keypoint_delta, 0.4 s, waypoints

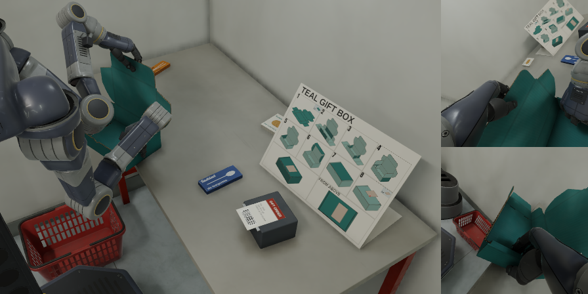R -279 942 1058, -2 100 3, -68 -4 73, 18, tips 12 23 124, 21 54 125, 4 58 122, -13 58 122, -28 57 109. L -298 713 1193, 10 99 4, -95 11 -29, 0, tips 17 -62 119, 20 -77 126, 1 -64 126, -13 -66 120, -27 -87 110. Base. Camera 1774, 0 66 75, 100 0 0

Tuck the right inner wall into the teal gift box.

R502501502490500510510502489t507543482i497471484m500499500r501494497l500499500 L502502501497500500497500500t493478484i502510499m505525486r500501500l500498500 B500500500
